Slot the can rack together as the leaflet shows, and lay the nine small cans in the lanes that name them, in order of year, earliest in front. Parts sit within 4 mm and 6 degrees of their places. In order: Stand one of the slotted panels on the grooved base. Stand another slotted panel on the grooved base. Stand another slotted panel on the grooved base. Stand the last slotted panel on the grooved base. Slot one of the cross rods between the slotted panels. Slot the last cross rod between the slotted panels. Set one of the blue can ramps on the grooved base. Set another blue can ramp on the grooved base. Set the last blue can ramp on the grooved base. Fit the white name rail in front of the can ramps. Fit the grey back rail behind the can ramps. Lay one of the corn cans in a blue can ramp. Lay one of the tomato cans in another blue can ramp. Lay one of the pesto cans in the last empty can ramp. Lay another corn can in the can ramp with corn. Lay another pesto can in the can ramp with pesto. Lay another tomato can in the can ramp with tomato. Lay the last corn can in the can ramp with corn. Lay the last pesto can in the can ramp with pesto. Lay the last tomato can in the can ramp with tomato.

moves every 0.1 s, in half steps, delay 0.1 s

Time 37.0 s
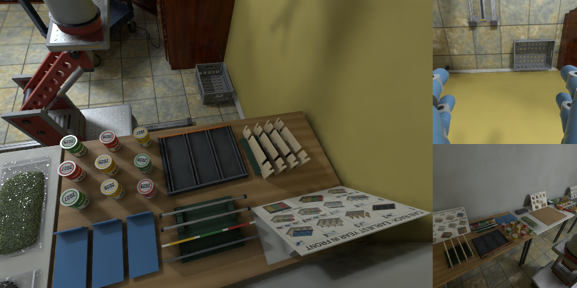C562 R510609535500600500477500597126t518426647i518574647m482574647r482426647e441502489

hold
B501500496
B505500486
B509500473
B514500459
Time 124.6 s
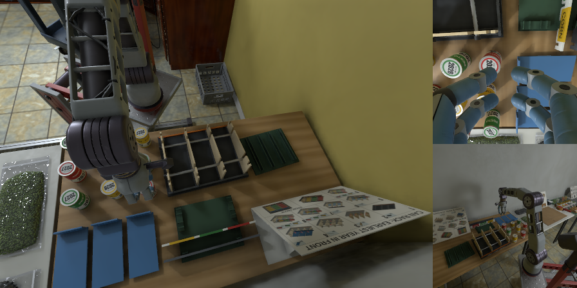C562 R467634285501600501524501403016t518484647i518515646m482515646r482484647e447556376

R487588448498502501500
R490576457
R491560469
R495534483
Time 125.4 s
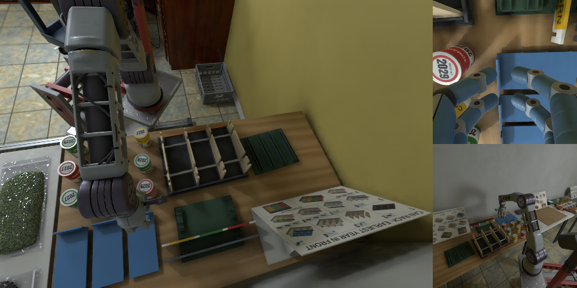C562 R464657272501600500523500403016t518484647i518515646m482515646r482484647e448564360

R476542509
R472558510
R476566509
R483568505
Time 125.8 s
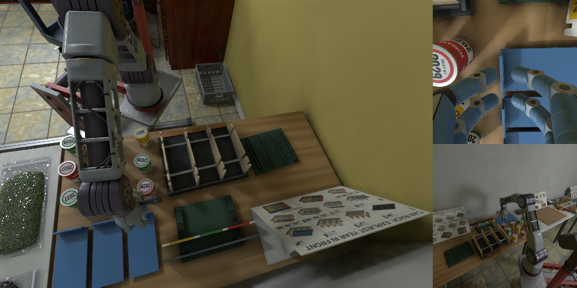C562 R459666274501600500523500403016t518484647i518515646m482515646r482484647e446565359

R490560501
R498554499
R499548498
R500530500
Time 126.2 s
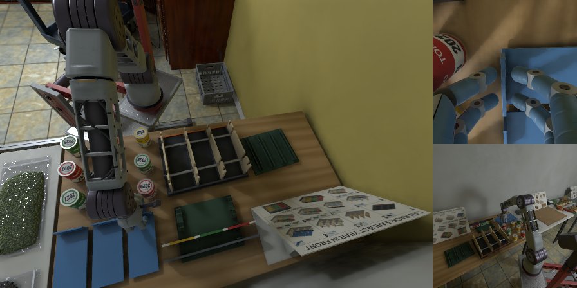C562 R457680274501600500523500403016t518484647i518515646m482515646r482484647e446569354

R500510500
hold
Rt500503499i500499500m500499500r500503499
Rt500506499i500496500m500496500r500506499
Rt500505500r500506500
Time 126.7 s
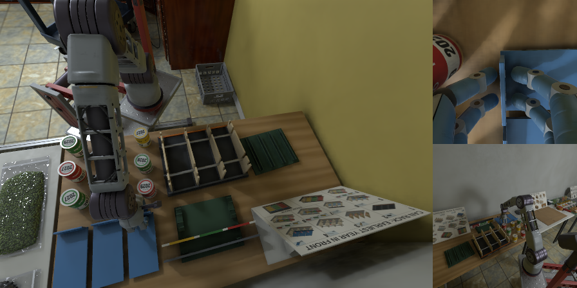C562 R457682274501600500523500403014t518485646i518515646m482515646r482485647e446569353

Rt500504500i500496500m500496500
Rt500504500i500495500m500496500r500504500
Rt500505500m500496500r500505500
Ri500495500m500496500r500505500
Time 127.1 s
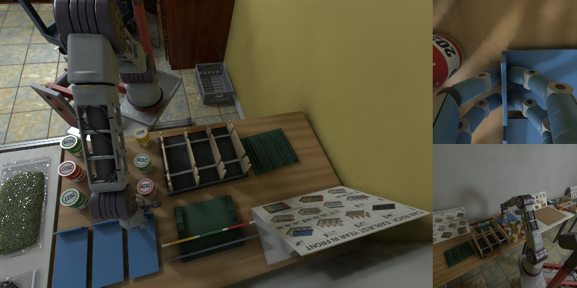C562 R457682274501600500523500403005t518490646i518511646m482511646r482490647e446569353

Rt500501500i500499500m500499500r500502500
R500502500t500510495i500484492m500485493r500515492
Rt500520488i500471482m500471483r500529482
Rt500526483i500462473m500463474r500537473
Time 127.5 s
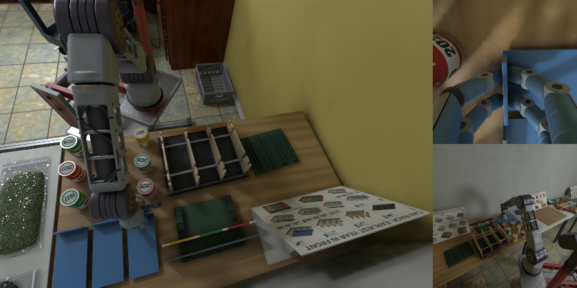C562 R457682274501600500523500403000t518493646i518508646m482508646r482493646e446569353

Ri500464475m500464475r500536475
Rr500535475
Rt500524485m500465476
R499492498
R499466498
R499442498
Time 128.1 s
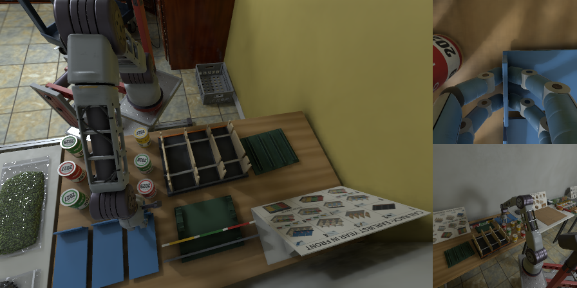C562 R457681274501600500523500403000t518494645i518508646m482508646r482494646e446568354

R499430498
R499434498
R500460500
R500486500
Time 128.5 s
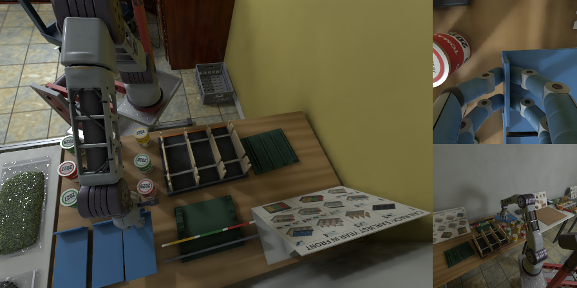C562 R457667273501600500523500403000t518494645i518508646m482508646r482494645e445565359

hold
hold
R511474516499500502500
R524446533497498503500
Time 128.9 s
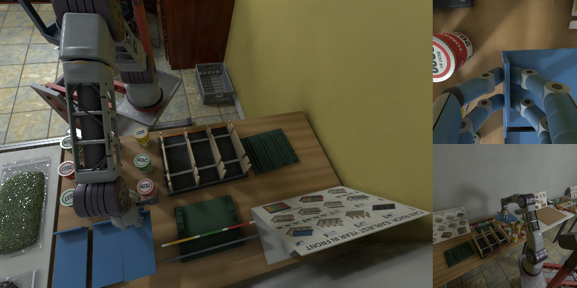C562 R457666274500600501523500403000t518494645i518508646m482508646r482494645e446564360

R537428548493498504500
R546430557493500504500
R556440571493498504500
R562460578492498502500
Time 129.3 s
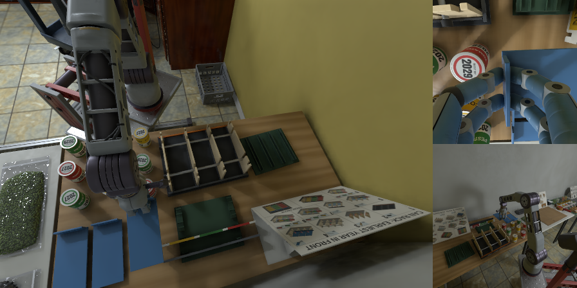C562 R466651285497600496524497403000t518494645i518508646m482508646r482494645e448556376

R568476582492500502500m500464475r500534476
R570488584495500504500
R571494586495498504500
R569496586495498504500
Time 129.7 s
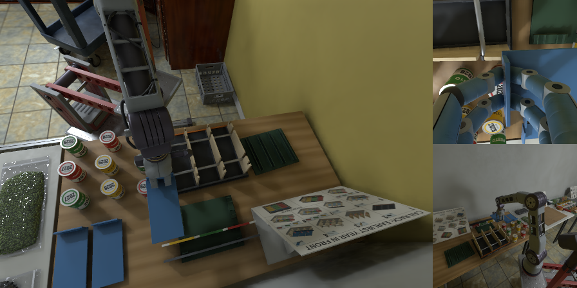C562 R480647303494599491525492403000t518494645i518508646m482508646r482494645e449551392

R569496586495500504500
R571498586494500502500
R571500586494498502500
R570504584495498504500
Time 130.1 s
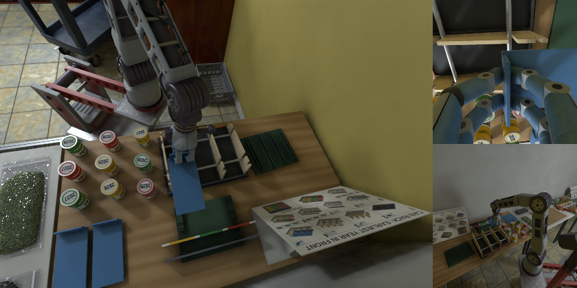C562 R495646321492599486526488404000t518494645i518508646m482508646r482494645e449549402

R570504582495500504500
R572504581494500502500
R570508584494498502500
R568514584495498504500
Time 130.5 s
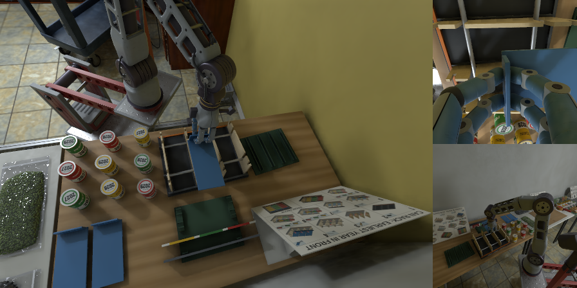C562 R510648339489598481527484405000t518494645i518508646m482508646r482494645e451548407

R567526580495498504500i500463474r500534477
R564538575494500502500
R554538564494500502500
R541532548496500501500
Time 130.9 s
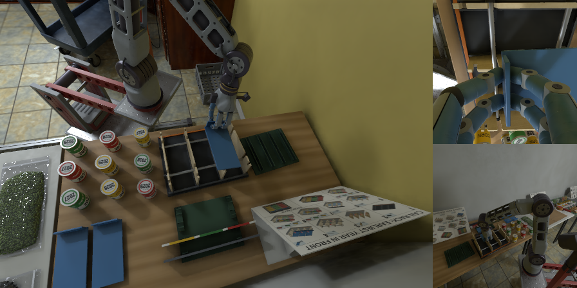C562 R523653354487596477528481406000t518494645i518508646m482508646r482494645e456549408

R524518524
hold
R500500500
hold
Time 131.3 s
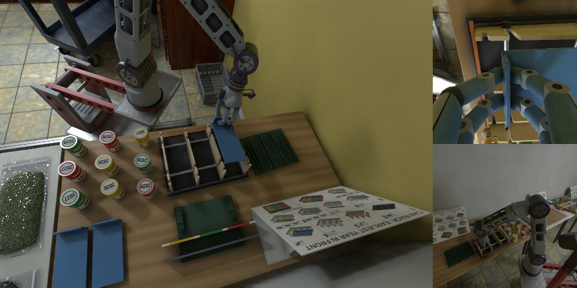C562 R528657361486596475528480406000t518494645i518508646m482508646r482494645e461550408

R500502500
R498514501497498497500
R495528504494498495500
R495534504
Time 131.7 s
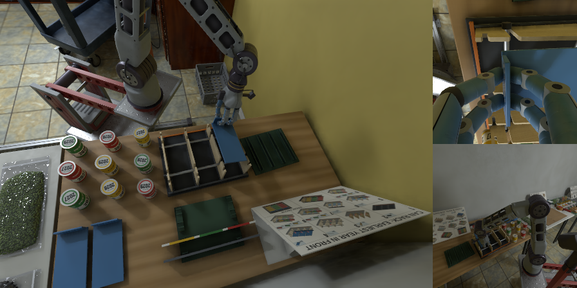C562 R528659361487596475528479406000t518494645i518508646m482508646r482494645e461550408

R499532502
R505520503499500498500
R511508503500498494500
R506504500502498487500
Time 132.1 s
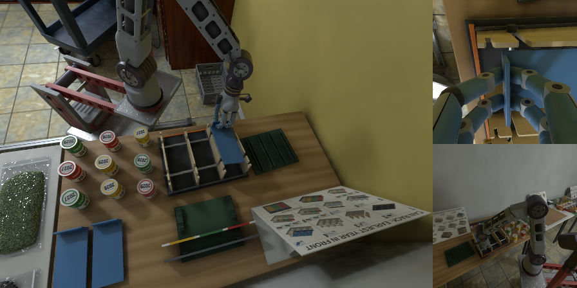C562 R528665362489596473528477407000t518494645i518508646m482508646r482494645e463551407

R498506499505498480500
R493508498507498475500
R494512500508496477500
R494520500504498484500
